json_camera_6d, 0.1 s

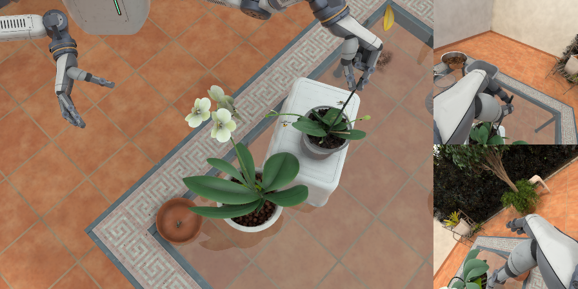R -295 -100 1017, 81 58 7, -56 81 -19, 96, tips 15 -12 123, 21 106 124, 4 106 125, -13 107 122, -28 104 102. L 287 -124 861, -2 93 36, -100 -3 1, 0, tips 15 -39 124, 16 -54 126, 6 -45 63, -10 -43 56, -22 -42 51. Camera 1379, 0 -35 -94
{"right": {"position": [-0.295, -0.100, 1.017], "rotation": [0.167, -0.119, -0.979, -0.559, 0.806, -0.193], "gripper": 0.096, "thumb": [0.015, -0.012, 0.123], "index": [0.021, 0.106, 0.124], "middle": [0.004, 0.106, 0.125], "ring": [-0.013, 0.107, 0.122], "little": [-0.028, 0.104, 0.102]}, "left": {"position": [0.287, -0.124, 0.861], "rotation": [-0.018, 0.359, -0.933, -1.000, -0.025, 0.009], "gripper": 0.000, "thumb": [0.015, -0.039, 0.124], "index": [0.016, -0.054, 0.126], "middle": [0.006, -0.045, 0.063], "ring": [-0.010, -0.043, 0.056], "little": [-0.022, -0.042, 0.051]}}

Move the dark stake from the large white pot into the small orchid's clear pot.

{"right": {"position": [-0.295, -0.100, 1.017], "rotation": [0.167, -0.119, -0.979, -0.560, 0.806, -0.193], "gripper": 0.096, "thumb": [0.015, -0.012, 0.123], "index": [0.021, 0.106, 0.124], "middle": [0.004, 0.106, 0.125], "ring": [-0.013, 0.107, 0.122], "little": [-0.028, 0.104, 0.102]}, "left": {"position": [0.288, -0.122, 0.863], "rotation": [-0.018, 0.359, -0.933, -1.000, -0.025, 0.009], "gripper": 0.001, "thumb": [0.017, -0.049, 0.121], "index": [0.018, -0.044, 0.123], "middle": [0.006, -0.045, 0.063], "ring": [-0.010, -0.043, 0.056], "little": [-0.021, -0.041, 0.051]}}
